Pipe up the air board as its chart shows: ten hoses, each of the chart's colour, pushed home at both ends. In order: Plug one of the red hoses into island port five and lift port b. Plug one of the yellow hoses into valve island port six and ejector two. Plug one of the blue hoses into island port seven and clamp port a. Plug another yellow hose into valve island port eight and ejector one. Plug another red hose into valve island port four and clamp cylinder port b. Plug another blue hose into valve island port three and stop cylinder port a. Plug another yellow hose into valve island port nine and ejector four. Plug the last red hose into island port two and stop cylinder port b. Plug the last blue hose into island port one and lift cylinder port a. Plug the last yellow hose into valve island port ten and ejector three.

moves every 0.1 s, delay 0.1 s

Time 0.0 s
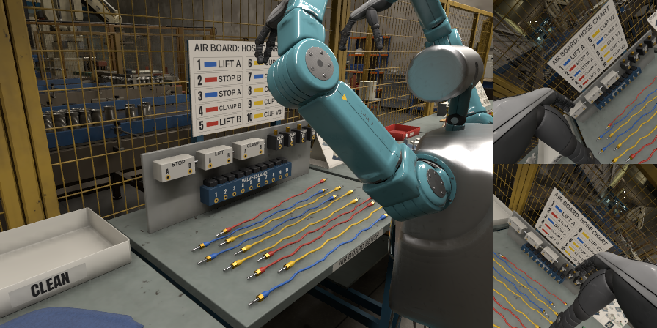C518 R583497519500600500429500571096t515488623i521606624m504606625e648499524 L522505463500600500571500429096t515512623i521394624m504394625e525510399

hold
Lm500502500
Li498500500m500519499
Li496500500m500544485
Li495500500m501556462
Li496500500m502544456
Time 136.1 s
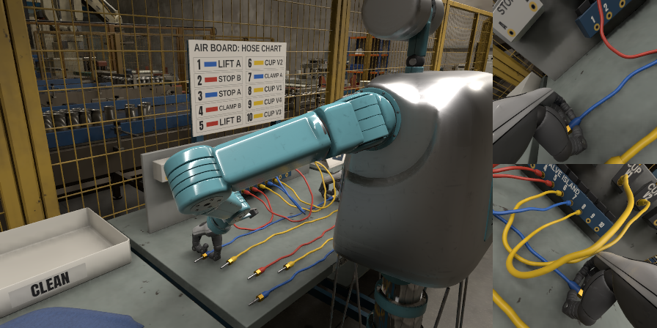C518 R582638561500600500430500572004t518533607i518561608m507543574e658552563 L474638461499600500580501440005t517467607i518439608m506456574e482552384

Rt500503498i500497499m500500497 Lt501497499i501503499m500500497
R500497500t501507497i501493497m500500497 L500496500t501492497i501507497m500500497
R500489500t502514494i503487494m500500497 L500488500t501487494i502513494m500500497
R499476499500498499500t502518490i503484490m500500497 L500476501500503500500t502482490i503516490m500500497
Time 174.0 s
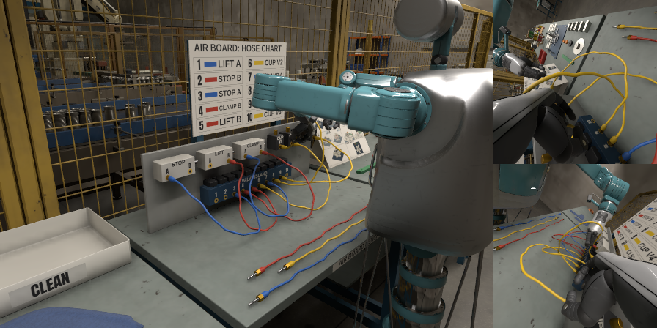C518 R590578606499600502423501436006t518532606i518562608m506544574e674534597 L544579562458590515437484424006t518468606i518438607m507456574e513523472

R522500490499517500500t500502499i500498499m500500501 L478495451502483494500t500498499i500502499e478498451
R522501490499517500500t500505498i501495498m500500498 L477497450503483494500t501495498i501505498m500500497e481501448
R522501491500517500500t500499500i500499500m500500501 L476499449503482494500t500501500i500501500m499500500e484504445
R522501491500517500500t500502499i500497499m500500499 L476502449502482494500t500497499i500503499m500500499e488506444
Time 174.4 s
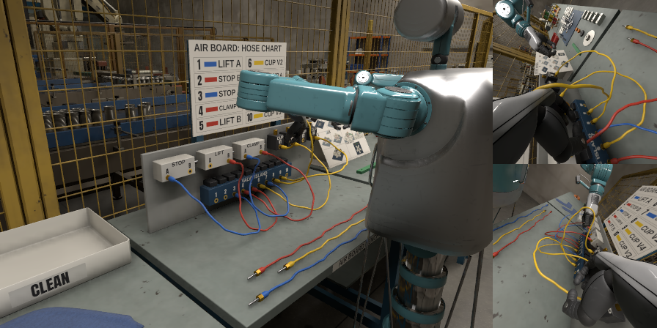C518 R598578602500600501411500454003t518534605i518560607m506543574e686533594 L536577543462592509455490411003t518466605i518440607m507456573e507523456

R521501492499518500500t500499502i500501502m500500502 L475503450501482494500t500501502i500499502m500500502e493506444
R522501492499517500500t500501500i500499500m500501500 L475502450501482494500t500499500i500501500m500500501e498504442
R522501491500517500500t500505498i501494498m500500498 L476502450502482495500t501495498i501505498m500500498
R522501490500517500500t499500500i500499500m500500501 L476502450502482495500t500501500i500501500m500500501
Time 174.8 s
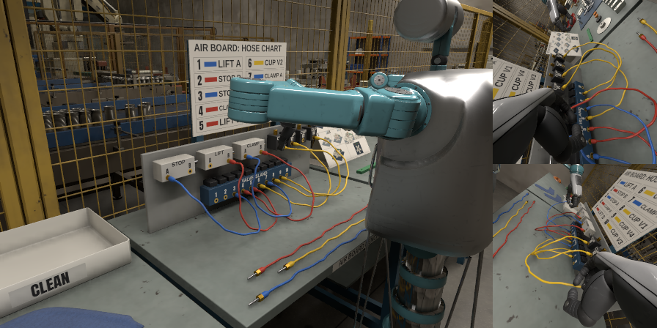C518 R608578598500600501402500481001t518535606i518559607m506544574e702532587 L525578519469595503482497402001t518465606i518441607m506457573e504526425

R521501491499517500500t500503499i500498499m500500499 L476502450501482494500t500498499i500502499m500500499
R521501492499517500500t500499502i500502502m500500502 L475501450501482494500t499501502i499499502m500500502
R521501491500517500500t500500501i500499500 L475501450502482495500t500499500i500501500
R521500491500518500500t501503499i501496499m500500498 L476501450502482495500t501496498i501504498m500500498
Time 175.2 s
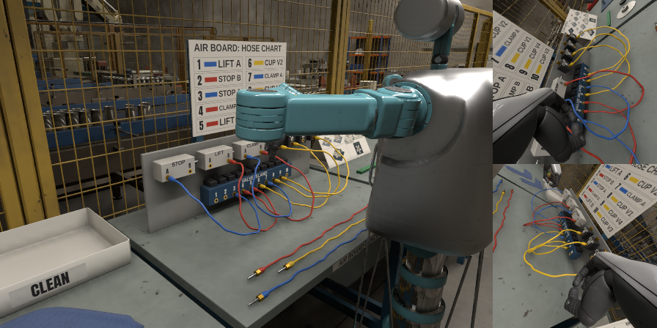C518 R618579595500600501400500507000t518537605i519557607m506543574e713532579 L516578497477597499509501400000t518463605i519443607m506457573e513530400

R521500492500517500500t500501500i500499500m500500501 L476501451502483495500t500500501i500501500m500500501
R520501492499516500500t500505498i500496498m500500499 L477502454501484495500t500496499i500504499m500500499
R516501493499513500500t500500501i500500501m500500502e513502485 L481501462501487496500t499501502i499500502m500500502
R512501495500510499500t500503501i500497501 L486501472501490497500t499497501i500503501
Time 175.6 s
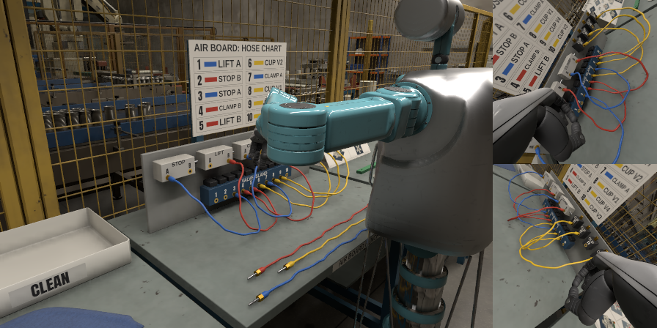C518 R626579591500600501405500531000t518540605i519554606m506543573e721531571 L506579477485599498533503406000t518461605i519446606m507457573e527533381

R506501498i500497502 L492500485500494498500t500497501i500503501
R502501500500502500500t500503501
Rt500506497i501494497m500500499 Lt501496498i501505498m500499500
R500500500t502514491i503487491m500500497 L500500501500500500500t502488493i503511493m500500497
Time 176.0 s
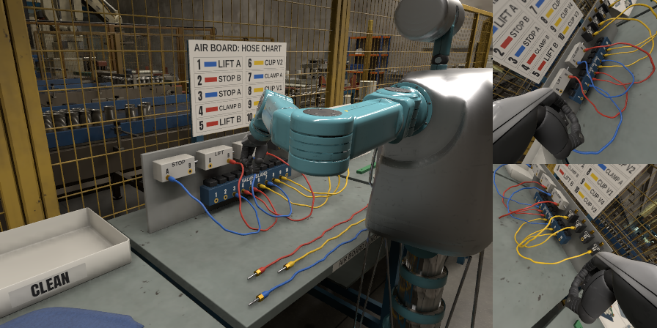C518 R628579590500600501407500537000t518541607i519553609m507543574e723532569 L504579471487599497539503408000t517459607i519447608m507457574e530533378

Rt503520486i504482486 Lt503482487i504517487
Rm500500497 Lt503481487i504517487m500500497 B498504500
Ri504483487m500500497 Lm500500497 B491513500
Rm500500497 Lm500500497 B483525500
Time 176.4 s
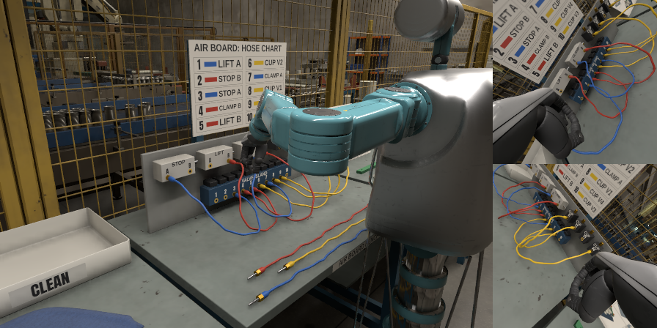C518 R628579590500600501407500537000t518542606i519551608m507543571e722532568 L504579471487599497540502408000t518458606i519449607m507457571e530533378

Rm500500497 Lm500500497 B476536499
Rm500500497 Li504517487m500500497 B471542499
Rm500500497 Lm500500497 B470544500
Rm500500497 L501500500m500500497 B472540500
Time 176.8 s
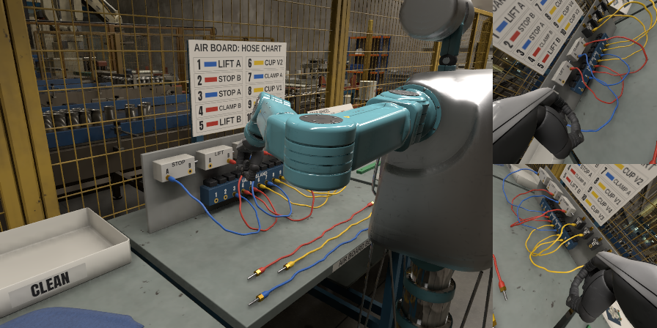C518 R625579572500600501407500537000t517542606i519551608m507543568e719532551 L500579454487599497539502408000t518458606i519449607m507456568e526533361

Rm500500497 Lm500500497 B478532499
Rm500501498 B486521499
Rm500501498 Lm500499498 B495508500
hold
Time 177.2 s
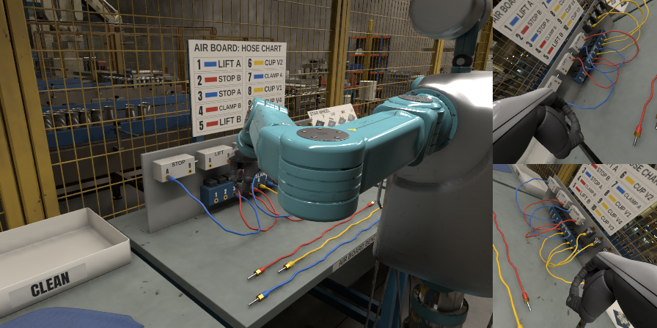C518 R622579554500600501407500537000t517542606i519551608m507544564e716532533 L497579435487599498539503408000t518458606i519449607m507456564e523533343

Rm500501499
hold
hold
hold
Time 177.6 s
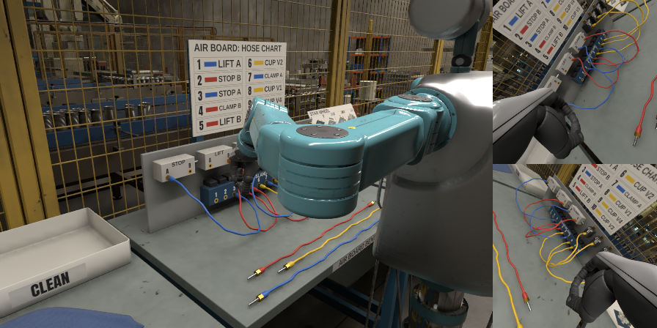C518 R622579555500600501407500537000t517542606i519551608m507545563e716532534 L498579436487599497539503408000t518458606i519449607m507455563e523533343

hold
hold
hold
hold
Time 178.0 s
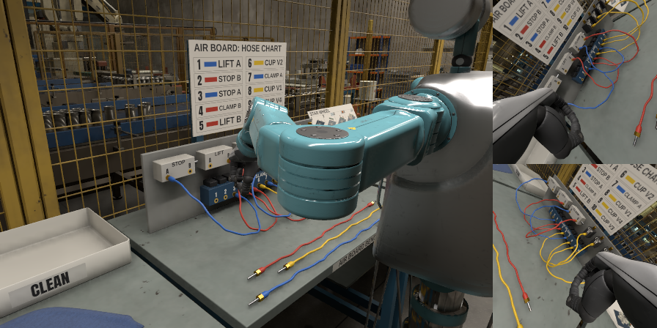C518 R622579555500600501407500537000t517542606i519551608m507545563e716532533 L498579436487599497539503408000t518458606i519449607m507455563e523533343

hold
R500514500500504500500 L502514500500496499500
R499529499500508500500 L504529499501492497500
R498542499500512500500 L506542499502488496500
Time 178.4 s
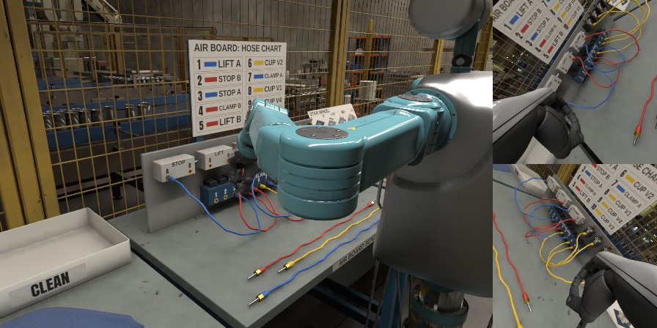C518 R622581555500600501408500539000t517542606i519551608m507545563e716531533 L498581436488599497541502409000t518458606i519449607m507455563e523533343

R498550499500515500500 L507550498502485496500
R498555498500515501500 L508555498502484495500
R498556498500515501500t503518487i504483488 L508555499502484495500
R498554498500514500500t502513491i502489492m500499503 L508553499502485496500t502487491i503512492m500500502
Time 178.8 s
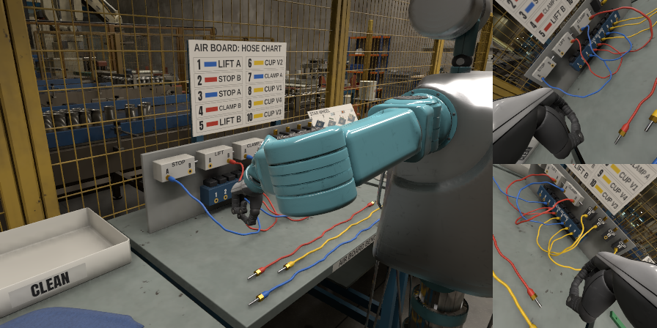C518 R622601554500600500418500557000t517542606i519551608m507545563e712533538 L501601435495600498559501419000t518458606i519449607m507455563e520534346

R497550497500512500500t501505496i501496497m500499507 L507549500502488497500t501495496i501504497m500501504
R496540496500507500500t500493500i499508500m499500508 L506540502502493498500t500507500i499492500m499501509
R496530496t500487500i498513500m499500506 L505530504t500513502i498487501m499501506
R497517497m500500505 L503517503i498488501
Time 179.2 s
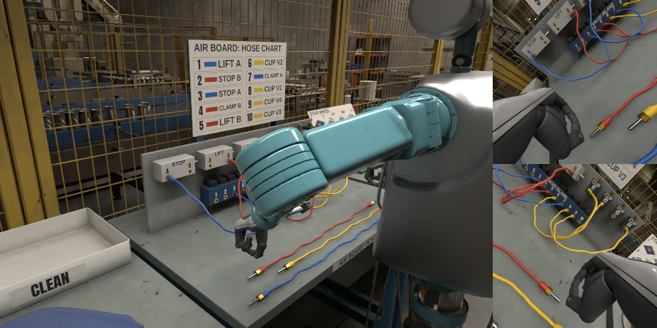C518 R620623552500600500428500569000t518540606i519554607m506544570e700540548 L504624436500600500572500430000t518461606i519446607m506457569e512539356

Rm500500502 Lt500508502m500500502
Rm500500502 Lt500502499m500500502
Lm500500502
Lm500500502
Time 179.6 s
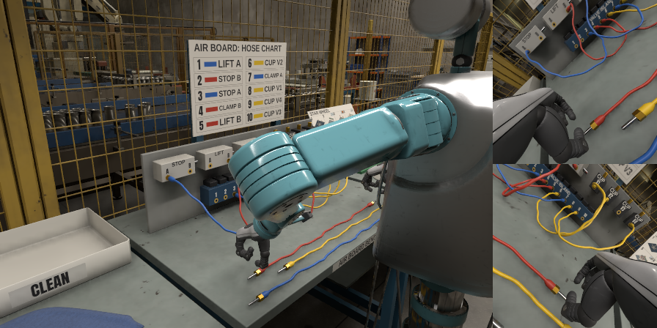C518 R620626552500600500428500569010t518529606i518564607m506544573e699541548 L505626436500600500572500430009t518470607i517436608m506457573e511540357

Rm500499501 Lm500500502
hold
R500500501
hold
R500500501
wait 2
R494507495500501501500 L505508505500499500500e493504513
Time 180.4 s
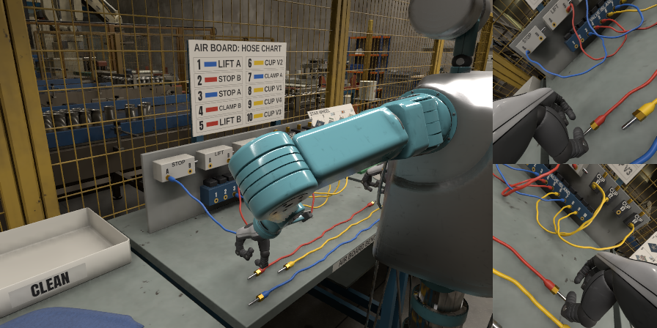C518 R620626552500600500428500569010t518529606i518564607m506543574e699541548 L505626436500600500572500430009t518470607i517436608m506457574e511540357

R488515490e480510512 L510515510e488507522
R485519488 L511518513500499500500e488512524
R486518489 L511517511e491513522
R490516492 L508511507499499500500
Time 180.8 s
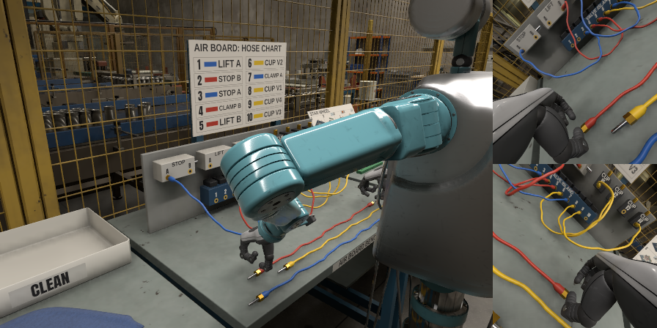C518 R615632548499600500429500570010t518529606i518564607m506543574e690546553 L509632441500600500573500431009t518470607i517436608m506457574e506544366

R493513497 L503505503
R494508502500498500500 L501501501
R494503504500496500500
R496501505500496500500
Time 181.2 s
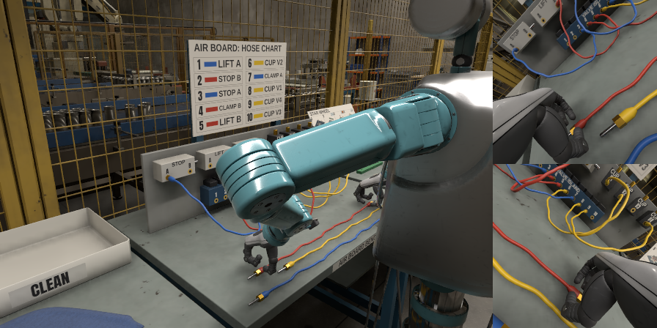C518 R612637547500600500428500569010t518529606i518564607m506543574e687548554 L510634442500600499573500432009t518470607i517436608m506457574e505545368

R497501504500496500500
R498501504500496500500 L500502500
R498501503500497500500 L500503500
R500502501 L500505501
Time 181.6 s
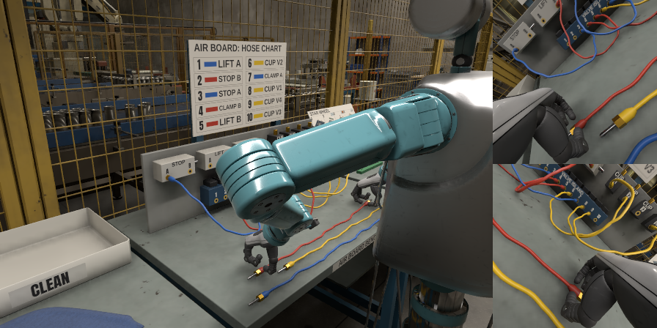C518 R611637549500600500424500565010t518529606i518564607m506543574e687548554 L510634442500600499573500432009t518470607i517436608m506457574e505545369

L501507501
R502501500 L501508501
R502501500 L501507500
L500504500
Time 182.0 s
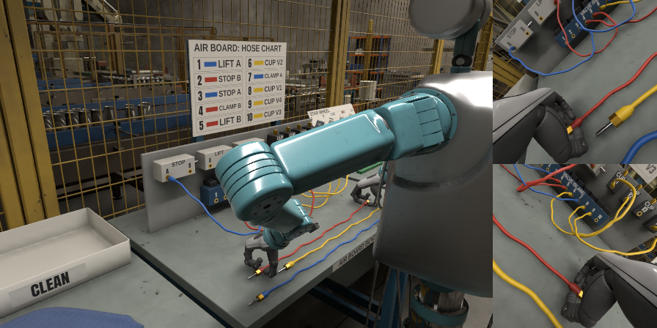C518 R611638549500600500423500564010t518529606i518564607m506543574e687548554 L510637442500600499573499432009t518470607i517436608m506457574e505547370

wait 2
Rt500503500i500498500 Lt500497500i500502500
Rt500505500i500496500 L501502500500500500500t500495500i500505500
hold
Ri501496501 Li500504501
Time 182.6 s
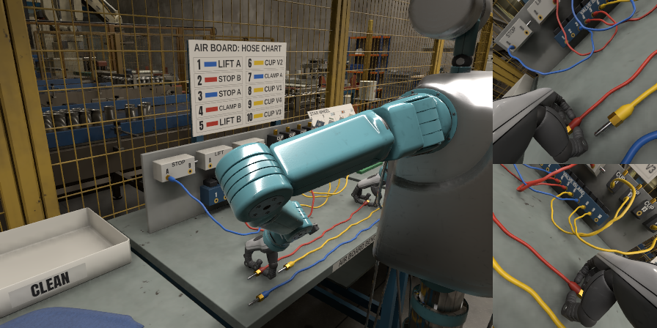C518 R611638549500600500423500564007t518531606i518563607m506543574e687548554 L510638442500600500573500432006t517468606i518437607m506457574e505547370

Rt500498500i500500501 Lt500501500i500501500
Rt500500499i500498499m500500499 Lt500499498i500502498m500500498
Rt500501498i500498498m500500497 Lm500500497
Rt500504498i500497498 Lt501497498i501503499m500500497
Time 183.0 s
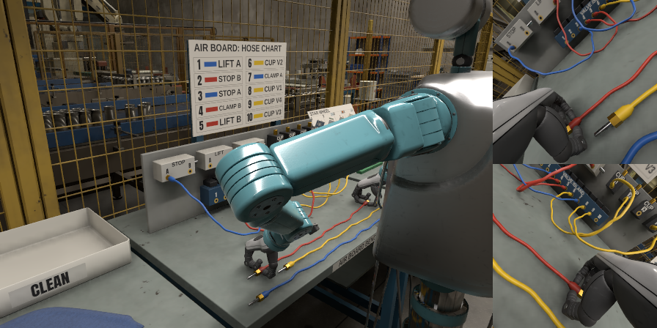C518 R611638549499600500423500564006t518532606i518561608m506543574e687548554 L510638442500600500573500432004t517467606i518439607m506457574e505547370

Rm500500497 Lt501497499m500500497
R500499500t501504499i501496499m500500497 L500499499t501496499i501505500m500500497
R500492500t501510496i502490496m500500497 L501493500t501490496i501510496m500500497
R499482500501499500500t502517492i503485492m500500497 L500483501500501500500t502483491i503515491m500500497
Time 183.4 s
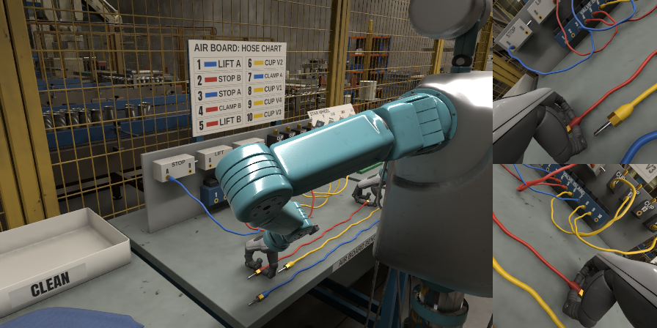C518 R611638549500600500423500564004t518533606i518560607m506543570e688547554 L510638442500600500573500432003t518467606i519440607m506457569e505547370

R497470500502496499500t502518490i503484490m500500497 L499470503500505500500t502481490i503516490m500500497
R495460501502493499500t502519489i503484491m500500497 L499460504500508500500t502481489i503516490m500500497
R494452502502490499500m500500497 L499452506500511500500m500500497
R493446503503489498500 L499447507500513500500i503516491m500499498
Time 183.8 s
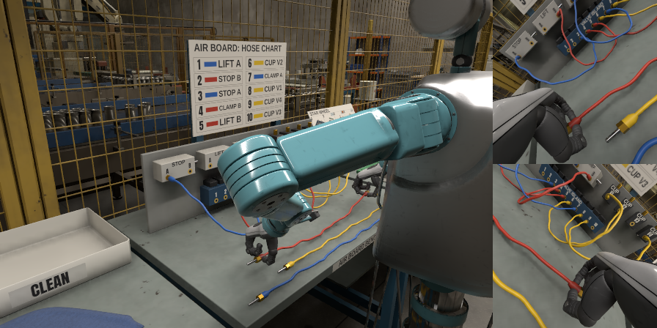C518 R610626550500600502420499560001t518535606i519558606m506543566e691543553 L510627443500600500569500428001t518465606i519442606m506457566e507542365

R492444503503488498500m500501498 L499444508500514500500t502482490m500499498
R492444502503488498500 L499444508500514500500
R491444502503488498500 L499444509500514500500
R490445502504488497500m500501499 L498445509500514500500
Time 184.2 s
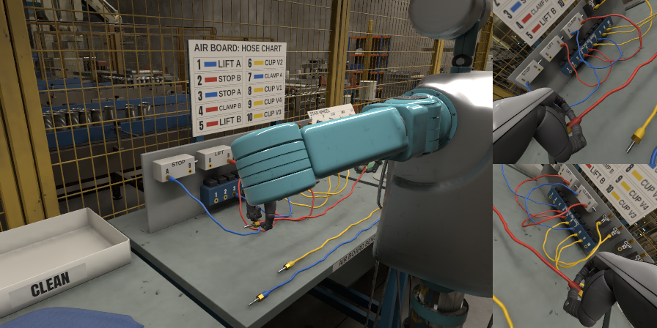C518 R606600551502600507410499543001t518535606i518558607m506544564e698534550 L510600447499600500551500414001t518465606i518441607m506456563e512534355

R486450501504486497500 L499450513500517500500
R481458499504484497500e484485509 L498457518499519500500e497496503
R475470497504483497500e476484513 L498470524499519499500
R471482495505484497500e470487515 L499483527499519499500
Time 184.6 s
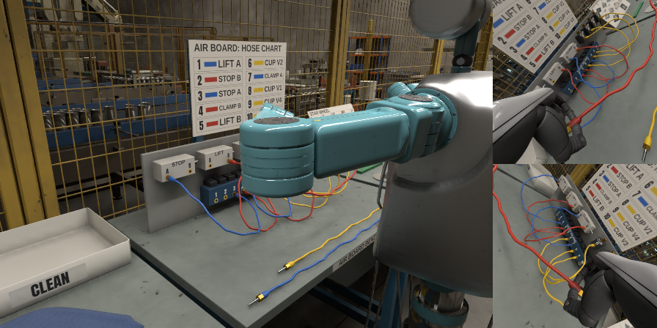C518 R601582551503599513403500526001t518536605i518559607m506545563e695530552 L509582452498600500532501405001t518465606i518441607m506456563e511532356

R468493494505484498500e466490515 L498491530500520500500
R467499493505483498500 L498498530500520500500
R466501492505483498500 L498501530501520500500e486487531
R466501492504483497500 L498501530501519500500e488477532
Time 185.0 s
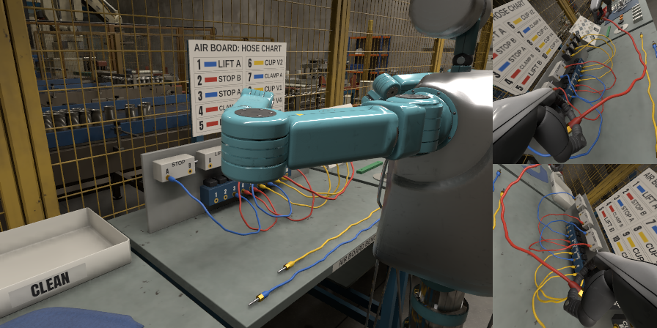C518 R586577549503597522400503499001t518536605i518559607m506545563e677525559 L508577466500600499500499400001t518464606i518441607m506456563e503530371

R466501492504484497500 L497500530501519501500
R466501492505484498500 L498502531500520501500
R466502492505483498500 L498502531500520500500
R467501493505483498500 L498501530500519500500
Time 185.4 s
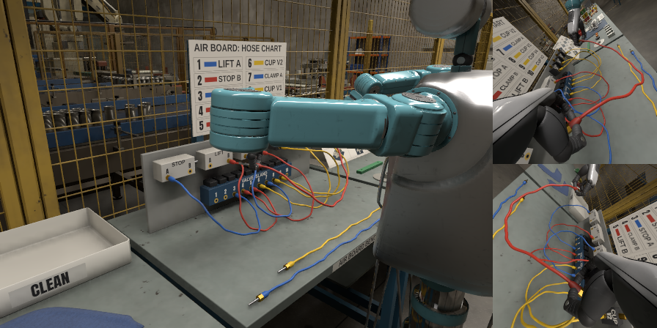C518 R573577546501596529403508478001t518536605i518559607m506545563e664523561 L507578477499600500475500403001t518464606i518441607m506456563e499526383

R467501493505483498500 L498501530501519501500
R467501492505483498500 L498501530501519501500
R467501492504484498500 L498501530500519500500
R469501493504485498500e466496494 L498501529500518500500
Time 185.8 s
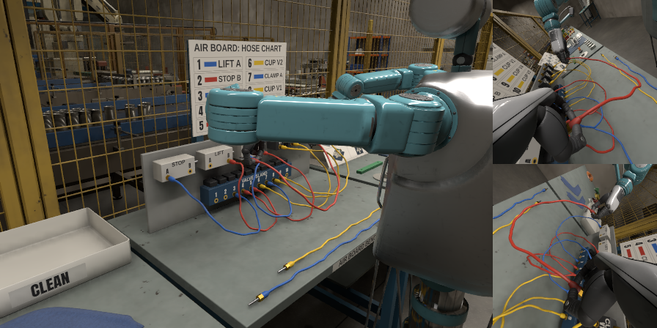C518 R559578543497593535412514455001t518536605i518559607m506545563e649522561 L506578490499600501449500414001t518464606i518441607m506456563e497527400

R475501494504487498500 L499501524500515501500
R481500496503490499500 L499500517500511501500
R490500497 L500499509501506500500
hold
